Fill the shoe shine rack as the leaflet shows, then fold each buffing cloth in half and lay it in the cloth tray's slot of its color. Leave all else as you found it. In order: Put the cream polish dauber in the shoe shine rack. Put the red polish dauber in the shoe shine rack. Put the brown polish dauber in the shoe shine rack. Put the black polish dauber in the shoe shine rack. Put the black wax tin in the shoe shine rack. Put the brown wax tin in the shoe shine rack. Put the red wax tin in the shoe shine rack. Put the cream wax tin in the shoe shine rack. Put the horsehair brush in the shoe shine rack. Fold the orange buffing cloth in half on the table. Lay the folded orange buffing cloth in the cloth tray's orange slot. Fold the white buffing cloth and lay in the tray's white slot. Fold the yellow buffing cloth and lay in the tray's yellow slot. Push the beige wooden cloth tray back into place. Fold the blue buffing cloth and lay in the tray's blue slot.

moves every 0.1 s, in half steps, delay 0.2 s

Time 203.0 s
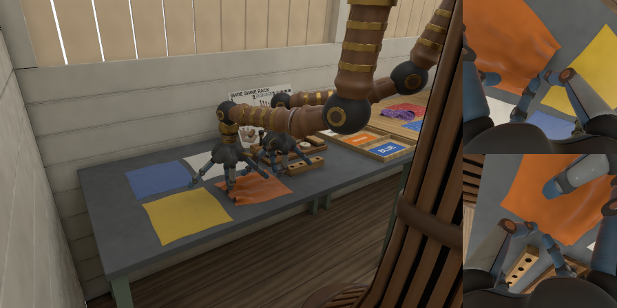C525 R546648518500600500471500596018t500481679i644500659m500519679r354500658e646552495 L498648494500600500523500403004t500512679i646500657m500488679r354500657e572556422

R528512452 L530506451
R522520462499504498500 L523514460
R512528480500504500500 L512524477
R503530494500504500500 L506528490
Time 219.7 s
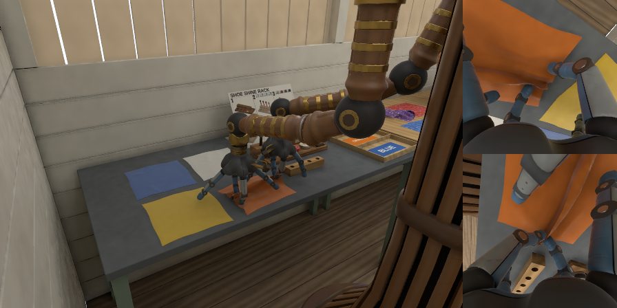C525 R544652518500600500481500598000t500504674i629500671m500523676r385500677e642550497 L505656490500600500523500403044t500532679i646500657m500468679r354500658e575556419

Lt500495500m500504500
Lt500495500m500505500
Lt500495500m500505500
Lt500495500m500505500
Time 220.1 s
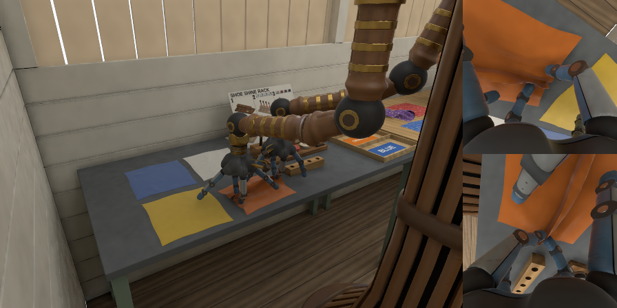C525 R544652518500600500481500598000t500504674i629500671m500523676r385500677e642550497 L505656490500600500523500403034t500526679i646500657m500472679r354500658e575556419

Lt500495500m500505500
Lt500495500m500505500
Lt500495500m500506500
Lt500495500m500506500
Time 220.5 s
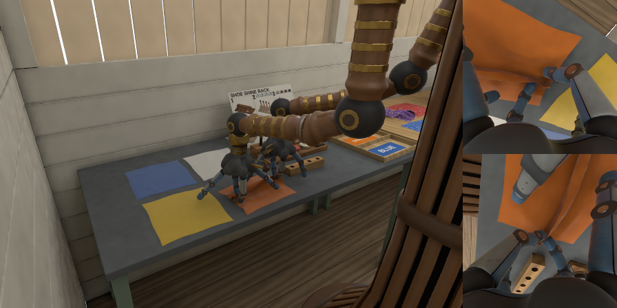C525 R544652518500600500481500598000t500504674i629500671m500523676r385500677e642550497 L505656490500600500523500403023t500520679i646500657m500477679r354500658e575556419

L503500498t500494499m500506499
Lt500494500m500507499
Lt500495500m500507499
Lt500495500m500502499
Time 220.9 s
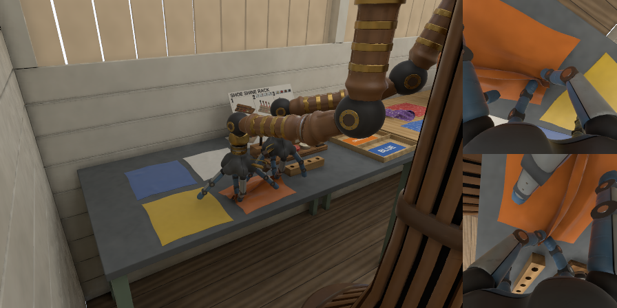C525 R544652518500600500481500598000t500504674i629500671m500523676r385500677e642550497 L505656490500600500523500403011t500513679i646500657m500482680r354500658e575556419

Lt500494500
Lt500494500
Lt500493500
Lt500495498i499500501m500506497r501500500
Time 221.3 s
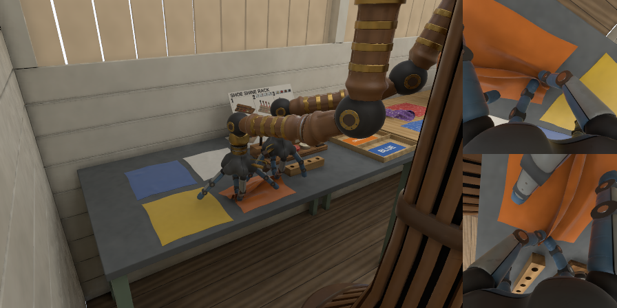C525 R544652518500600500481500598000t500504674i629500671m500523676r385500677e642550497 L505656490500600500523500403004t500508680i646500657m500483679r354500658e575556419

Lt500493495i495500504m500512495r505500504
R503500501 Lt500491492i493500506m500517491r508500506
Lt500490493i492500506r508500506
Li492500506m500515492r508500506
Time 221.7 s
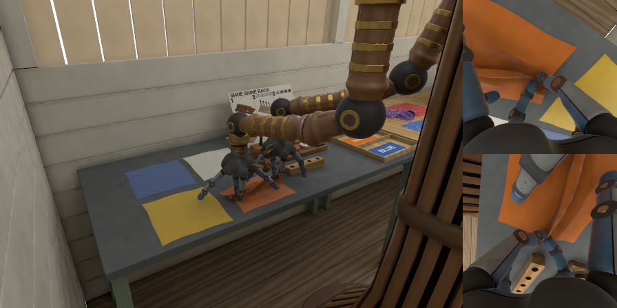C525 R544652518500600500481500598000t500504674i629500671m500523676r385500677e642550497 L505656490500600500523500403001t500506680i643500660m500485679r357500660e575556419

Li492500506r508500505
R503496498 L502498499i492500505r508500505
R503494498 L502494499i492500505r508500505
R502490499 L502488499i492500505r507500504
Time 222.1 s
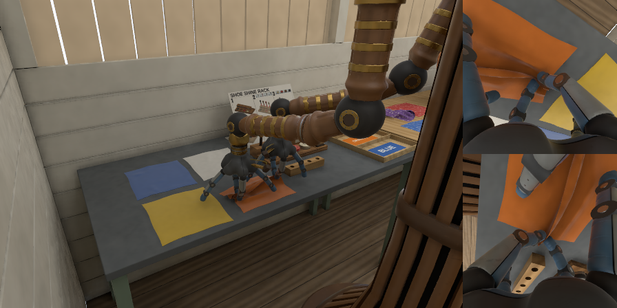C525 R544652518500600500481500598000t500504674i629500671m500523676r385500677e642550497 L505656490500600500523500403001t500506679i634500667m500486679r367500667e575556419

R502484499 L501482502i492500505r507500504
R503480498 L501476502i491500505r506500504
R504476500 L503472501i492500504r505500503
R504474500 L500470500i494500503r506500503
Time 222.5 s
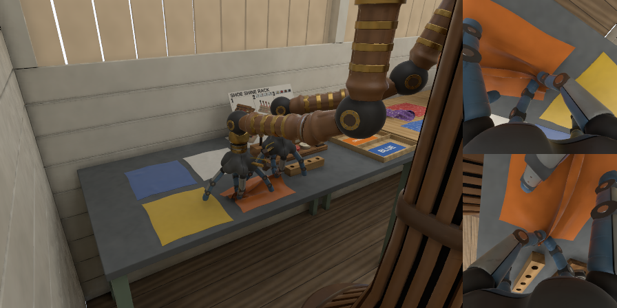C525 R544649517500600500481500598000t500504674i629500671m500523676r385500677e643550497 L505653490500600500523500403000t500506679i623500674m500486679r377500673e575556418

R504474500 L500470500i496500502r506500503
R503474498 L501470502
R502472499 L501470502
R500472500 L499470503
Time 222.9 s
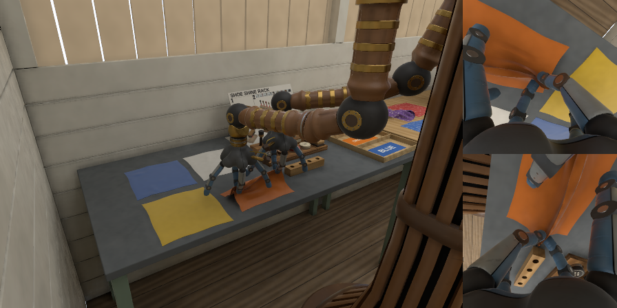C525 R545644517499600500481500598000t500504674i629500671m500523676r385500677e645551496 L505647491500600500523500403000t500506679i617500677m500486679r383500676e576556417

R501472502 L500468500
R501472502 L500468500
R503472501 L500468500
R503472498 L499470503
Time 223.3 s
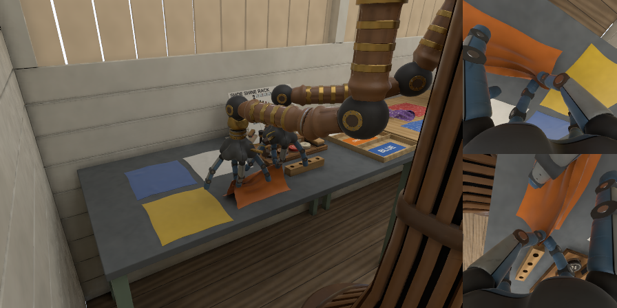C525 R544638518499600500481500598000t500504674i629500671m500523676r385500677e646551496 L504641491500600500523500403000t500506679i616500677m500486679r384500677e576556417

R503474498 L499470503
R502474499 L499470503
R502472499 L499468503
R502472499 L499470503
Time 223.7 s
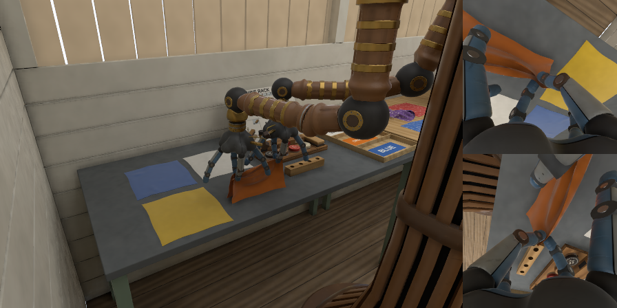C525 R544632518499600500481500598000t500504674i629500671m500523676r385500677e646552496 L503634492500600500523500403000t500506679i616500677m500486679r384500677e576556417

R502474499 L500468504
R502474499 L500468504
R502474499 L499468503
R503474498 L499470503
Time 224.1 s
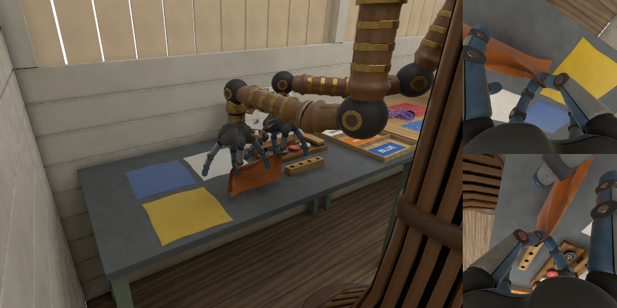C525 R544627518499600500481500598000t500504674i629500671m500523676r385500677e647552496 L503627493500600500523500403000t500506679i616500677m500486679r384500677e576556418

R503474498 L501470502
R504472500 L501470502
R504472500 L501470502
R504474500 L499470503
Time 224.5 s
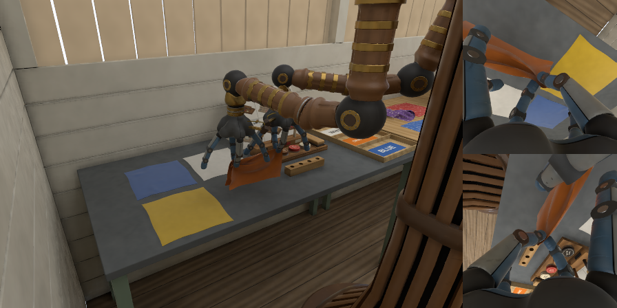C525 R544621517499600500481500598000t500504674i629500671m500523676r385500677e647552496 L502621493500600500523500403000t500506679i616500677m500486679r384500677e575556418

R503478501 L501474502
R502482499 L501480502
R502486499 L503486501
R502492499 L502490499
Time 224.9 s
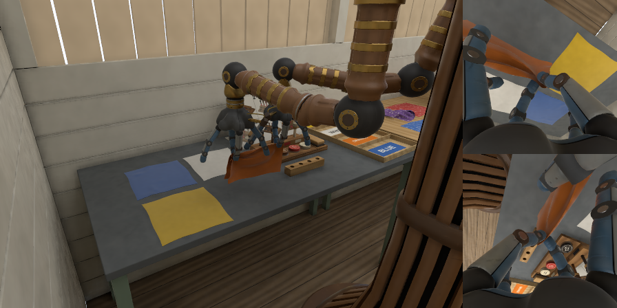C525 R544616518500600500481500598000t500504674i629500671m500523676r385500677e647552496 L502615494500600500523500403000t500506679i616500677m500486679r384500677e574556419

hold
hold
hold
R504498500
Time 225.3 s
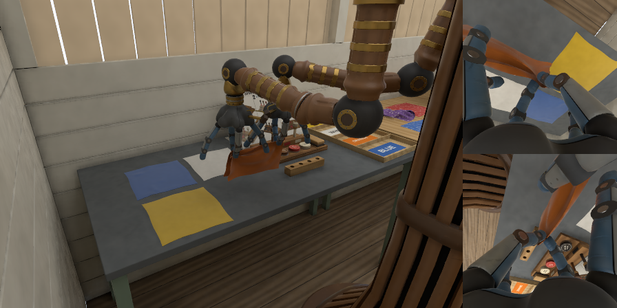C525 R544614518500600500481500598000t500504674i629500671m500523676r385500677e646552496 L502614494500600500523500403000t500506679i616500677m500486679r384500677e574556420

hold
L504498500
hold
hold
hold
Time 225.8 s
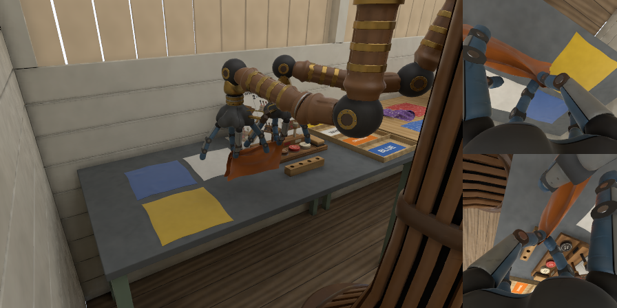C525 R544614518500600500481500598000t500504674i629500671m500523676r385500677e647552496 L502614494500600500523500403000t500506679i616500677m500486679r384500677e574556420

hold
hold
hold
hold
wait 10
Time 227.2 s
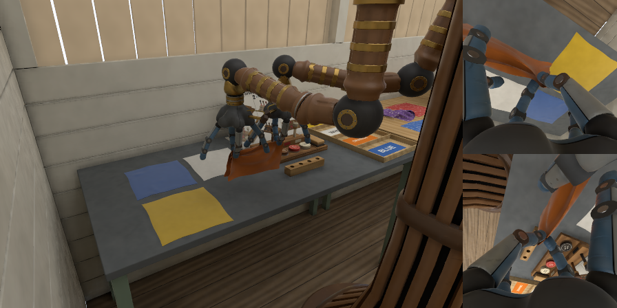C525 R544614518500600500481500598000t500504674i629500671m500523676r385500677e647552496 L502614494500600500523500403000t500506679i616500677m500486679r384500677e574556420

hold
hold
hold
hold
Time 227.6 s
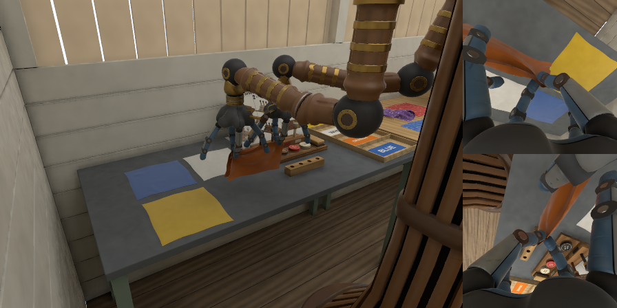C525 R544614518500600500481500598000t500504674i629500671m500523676r385500677e647552496 L502614494500600500523500403000t500506679i616500677m500486679r384500677e574556420

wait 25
B500497500
B500489500
B500480500
B499471500
B499463500
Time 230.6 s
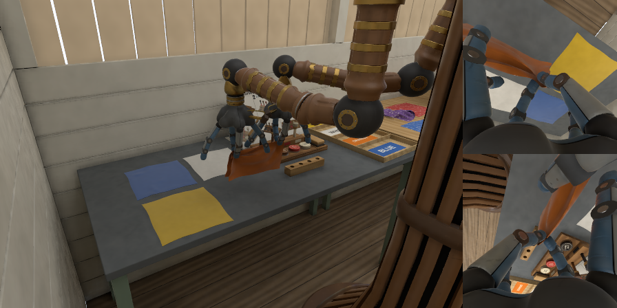C525 R547615519500600500481500598000t500504674i629500671m500523676r385500677e651552498 L505614496501600500523500403000t500506679i616500677m500486679r384500677e578556422

B499455500
Rt500508495 B500449500
B499443500
B499439500
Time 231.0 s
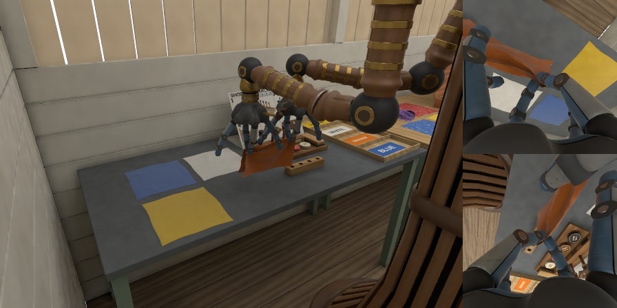C525 R562614528500600500481500598000t500504674i629500671m500523676r385500677e667552508 L520614504500600500523500403000t500506679i616500677m500486679r384500677e595556431

Rt500508495m500483491 B499435500
B499433500
Rt500509495 B499432500
B499432500
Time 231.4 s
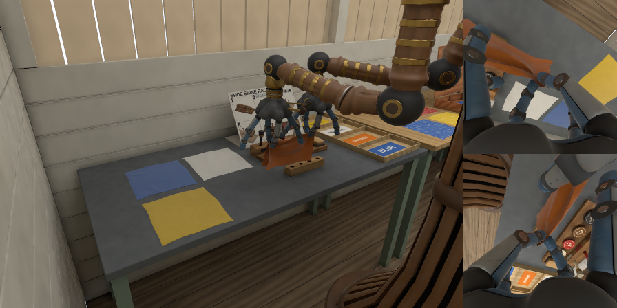C525 R586614542500600500481500598000t500504674i629500671m500524676r385500677e691552522 L543614518500600500523500403000t500506679i616500677m500486679r384500677e619556446

Rt500509495 B499433500
Rt500509495 B499436500
Rm500482490 B499439500
Rt500509495 B499444500
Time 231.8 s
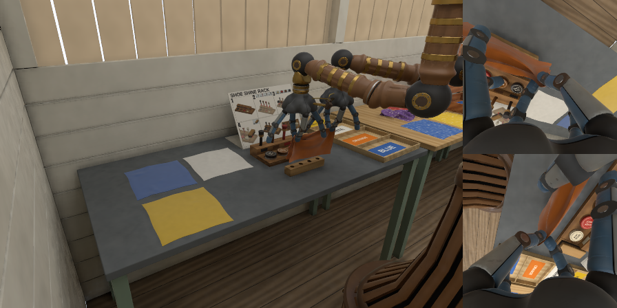C525 R612614557500600500481500598000t500505675i629500671m500524677r385500677e717552537 L569614533500600500523500403000t500506679i616500677m500486679r384500677e644556461

Rt500509495m500481490 B499450500
B500457500
Rt500510494 B500464500
Rm500480489 B500473500
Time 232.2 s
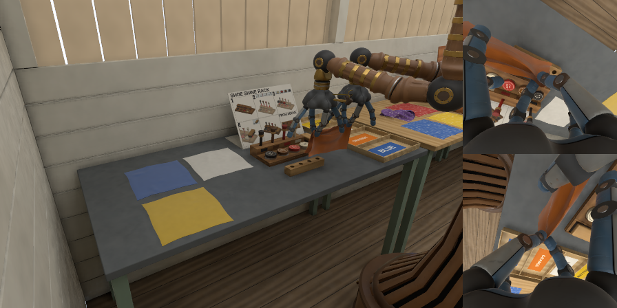C525 R633614569499600500481500598000t500506675i629500671m500525677r385500677e736552548 L590614546500600499523500403000t500506679i616500677m500486679r384500677e664556472

B499481500
B500490500
hold
hold
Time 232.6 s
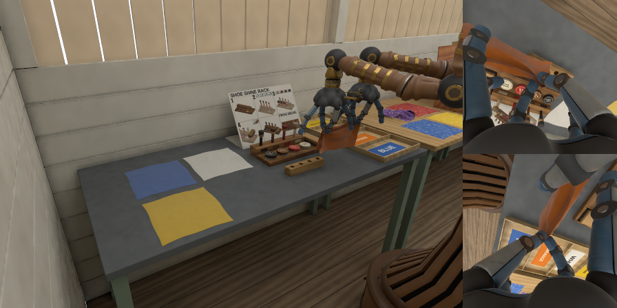C525 R642614575499600500481500598000t500506675i629500671m500525678r385500677e744552553 L600614551500600499523499403000t500506679i616500677m500486679r384500677e672556477

hold
hold
hold
hold
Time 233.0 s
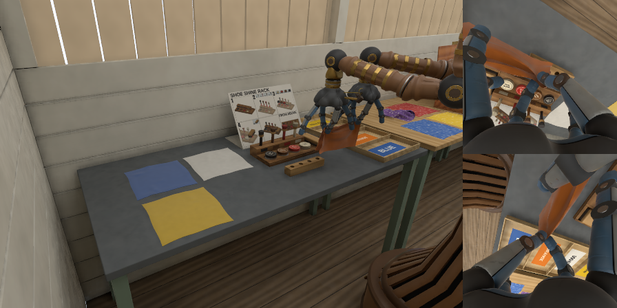C525 R641615575500600500481500598000t500506675i629500671m500525678r385500677e744552553 L599614551500600500523500403000t500506679i616500677m500486679r384500677e671556477

hold
hold
hold
hold
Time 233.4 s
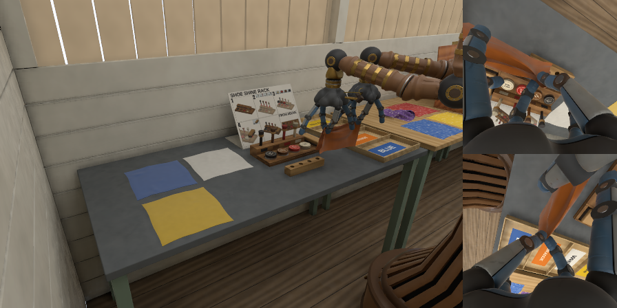C525 R642614575500600500481500598000t500506675i629500671m500525678r385500677e744552553 L599614551500600500523500403000t500506679i616500677m500486679r384500677e671556477

hold
hold
hold
hold
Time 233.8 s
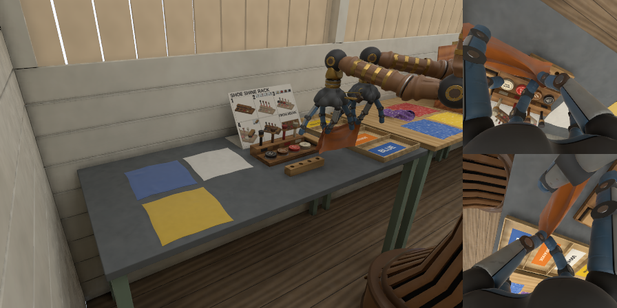C525 R642614575500600500481500598000t500506675i629500671m500525678r385500677e744552553 L599614551500600500523500403000t500506679i616500677m500486679r384500677e671556477

hold
hold
hold
hold
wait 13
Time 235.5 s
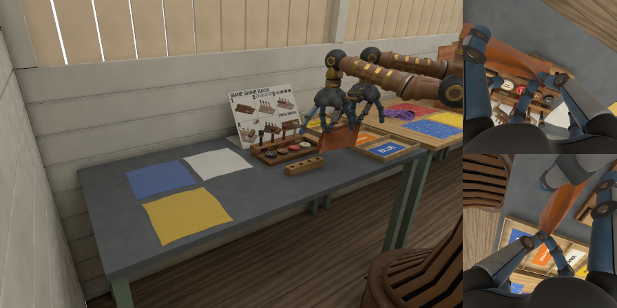C525 R642614575500600500481500598000t500506675i629500671m500525678r385500677e744552553 L599614551500600500523500403000t500506679i616500677m500486679r384500677e671556477

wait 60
R506498506 L505498504
R510498513 L509500511
R514498522 L514500522
R518500529 L519500530
R524500535 L522498536
R524498539 L524498539
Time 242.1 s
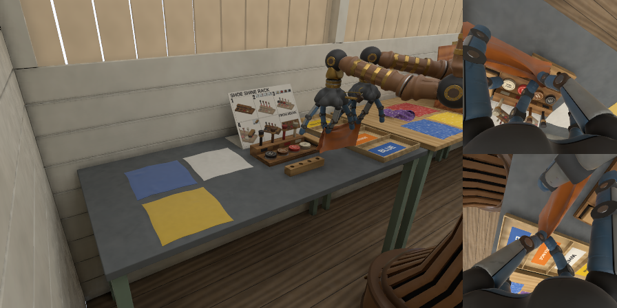C525 R643614579500600500481500598000t500506675i629500671m500525678r385500677e745552553 L601614555500600500523500403000t500506679i616500677m500486679r384500677e671556478

R525498541 L525498541
R525498541 L525500541
R525498541 L523500542
R525498541 L523498542
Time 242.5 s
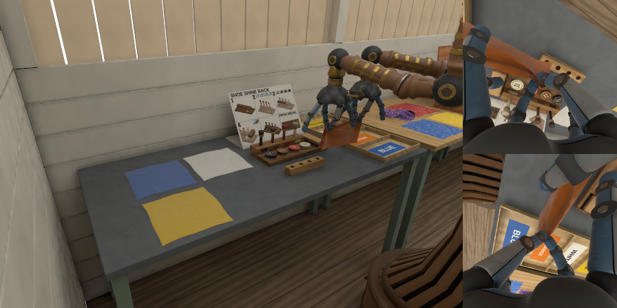C525 R648615587500600500481500598000t500506675i629500671m500525678r385500677e748552554 L606614564500600499523499403000t500506679i616500677m500486679r384500677e669556482

R525500541 L525498541
R525500541 L527498540
R525500541 L527498540
R525498541 L526500538
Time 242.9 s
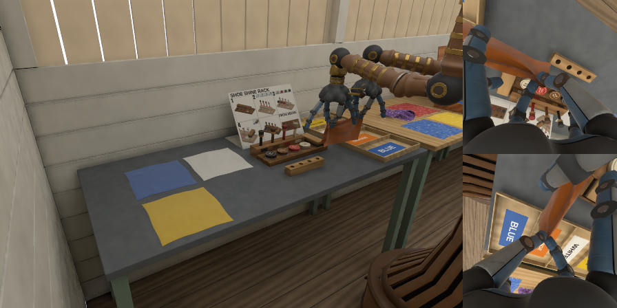C525 R654615598500600500481500598000t500506675i629500671m500525678r385500677e749553555 L611614574500600499523499403000t500506679i616500677m500486679r384500677e666556486

R523500542 L525498541
R523500542 L525498541
R526500543 L524500539
R525498541 L524498539
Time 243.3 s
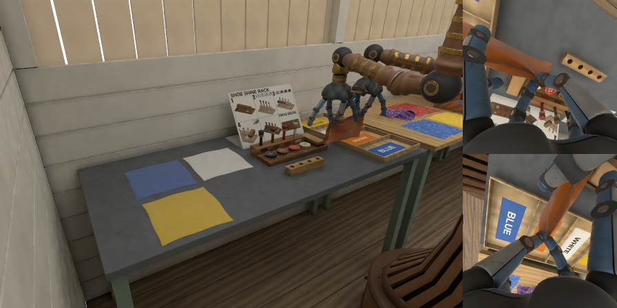C525 R658615606500600499481500598000t500506675i629500671m500525678r385500677e750553557 L616615582500600499523499403000t500506679i616500677m500486679r384500677e664555491

R526498538 L527498540
R526498538 L527500540
R524500539 L527500540
R522498540 L527500540
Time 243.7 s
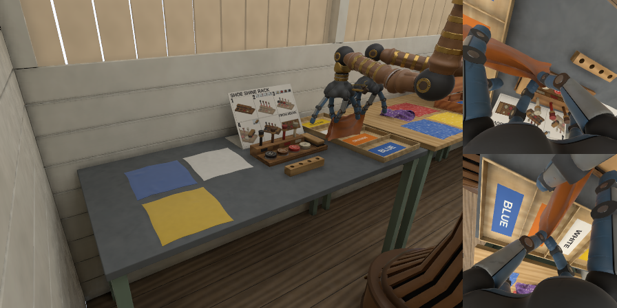C525 R663615615500600500481500598000t500506675i629500671m500525678r385500677e751553559 L621615591500600499523499403000t500506679i616500677m500486679r384500677e662554497

R524498539 L525500541
R525500541 L522500540
R526500543 L523498542
R525498541 L525500541
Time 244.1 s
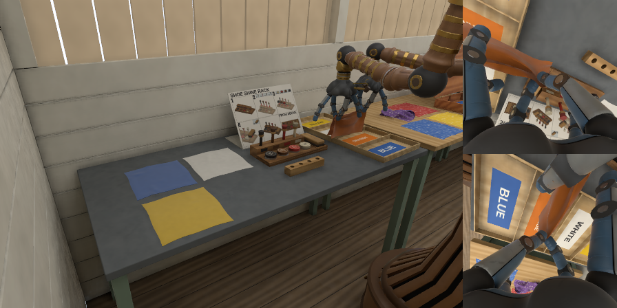C525 R668615625500600500481500598000t500506675i629500671m500525678r385500677e751552561 L626616601500600499523499403000t500506679i616500677m500486679r384500677e660553504

R522498540 L525498541
R522498540 L524500539
R522500540 L522500540
R522500540 L522500540
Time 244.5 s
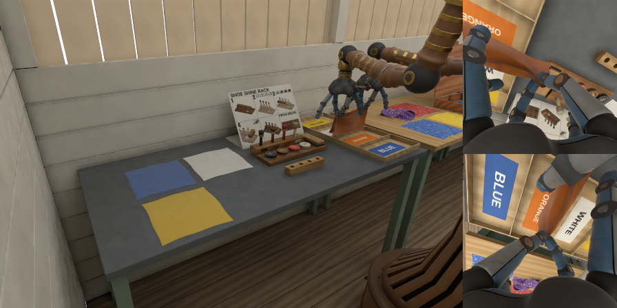C525 R673615634500600500481500598000t500506675i629500671m500525678r385500677e750552564 L631616610500600499523499403000t500506679i616500677m500486679r384500677e659551511

R522500540 L522498540
R523498542 L524498539
R524498539 L526498538
R525498536 L524498539
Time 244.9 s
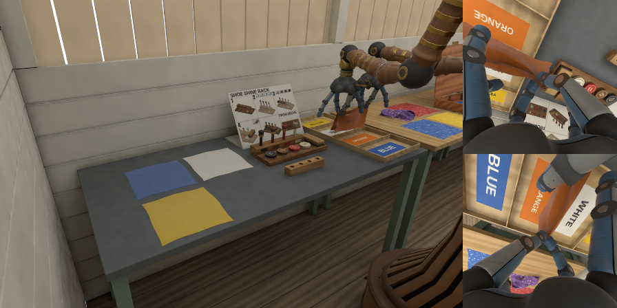C525 R678616644500600499480501598000t500506675i629500671m500525678r385500677e749551568 L636616620500600499523499403000t500506679i616500677m500486679r384500677e658548519

R525498536 L523500537
R524498539 L522500540
R521502538 L521504538
R520510537 L520512535
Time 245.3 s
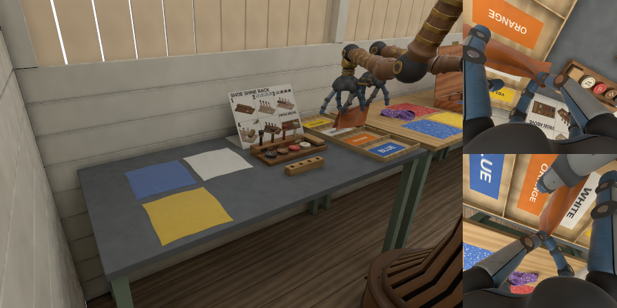C525 R683616653500600499481500598000t500506675i629500671m500525678r385500677e749549571 L642617629500600499523499403000t500506679i616500677m500486679r384500677e657545527

R517524527 L515526526
R512532516 L511536515
R506532506 L506534503
R502526499 L503528498
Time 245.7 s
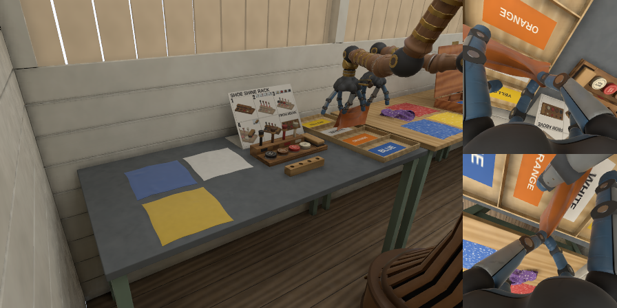C525 R687620660500600499481501598000t500506675i629500671m500525678r385500677e748548575 L645621636500600499523499403000t500506679i616500677m500486679r384500677e657542533

R500520496 L501518497
R500512496 L498510497
hold
hold
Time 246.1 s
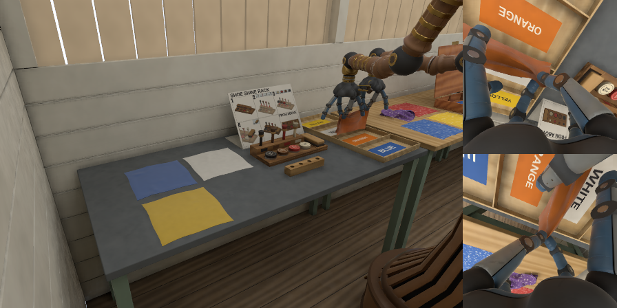C525 R688626661500600499481500598000t500506675i629500671m500525678r385500677e748548575 L646627637500600499523499403000t500506679i616500677m500486679r384500677e658541534

L501498497
hold
hold
hold
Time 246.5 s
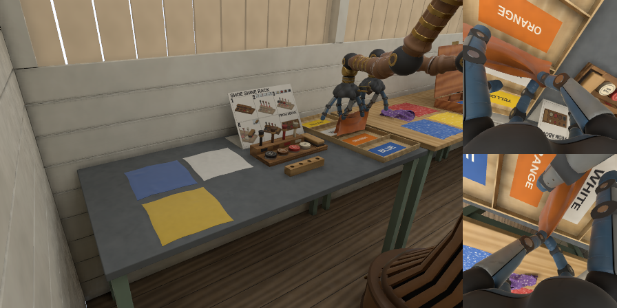C525 R688626661500600500481500598000t500506675i629500671m500525678r385500677e748548575 L646627637500600500523500403000t500506679i616500677m500486679r384500677e658542534

R500498496 L498498497
R497498495 L497498495
R498498497
hold
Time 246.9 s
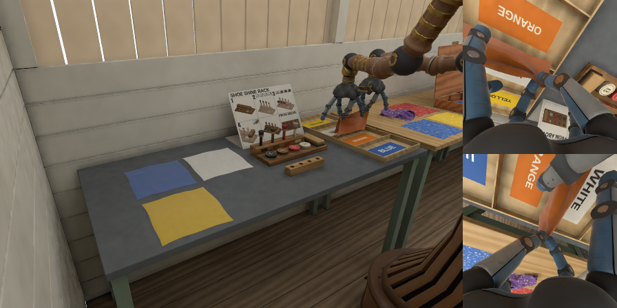C525 R687626660500600500481500598000t500506675i629500671m500525678r385500677e748548575 L645627636500600500523500403000t500506679i616500677m500486679r384500677e657542533

hold
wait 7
R501500497 L501502497
R502504495 L503504496
R503510494 L503508494
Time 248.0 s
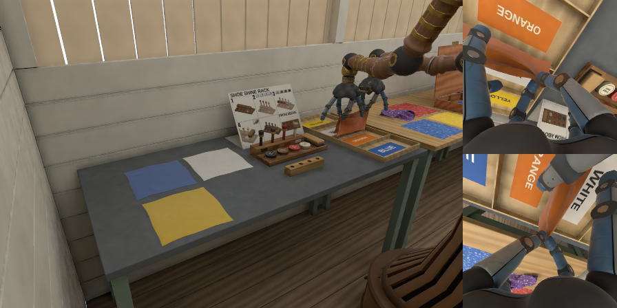C525 R687626660500600500481500598000t500506675i629500671m500525678r385500677e748548575 L645628636500600500523500403000t500506679i616500677m500486679r384500677e657542533

R505512493 L503510494
R507510487 L506510490
R509508483 L510508485
R510506481 L511506482
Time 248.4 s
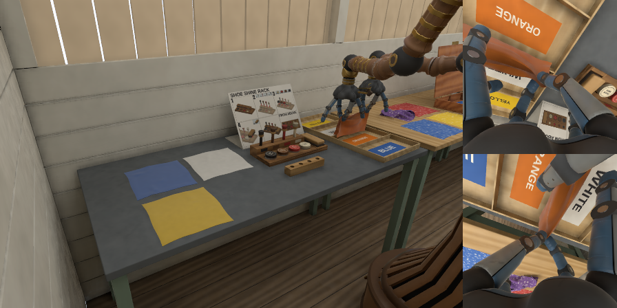C525 R688628659500600500481500598000t500506675i629500671m500525678r385500677e749549574 L646630636500600499523499403000t500506679i616500677m500486679r384500677e658542533

R512506480 L510504481
R512508480 L508504482
R511508482 L509508483
R511508482 L510510485
